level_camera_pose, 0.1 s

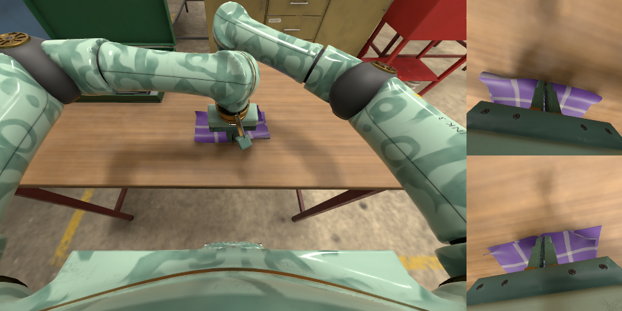R -5 367 379, 1 99 -13, 100 0 5, 4. L -2 368 272, 0 99 14, -100 0 -4, 4. Base. Head 0 60. Camera 383, 0 87 50, 100 0 0
R499592345501599487600500505004 L499592318500599514400500496004 B500500500 E500500

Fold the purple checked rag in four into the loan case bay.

R499593345501599486600500505006 L499593318500599514400500496000
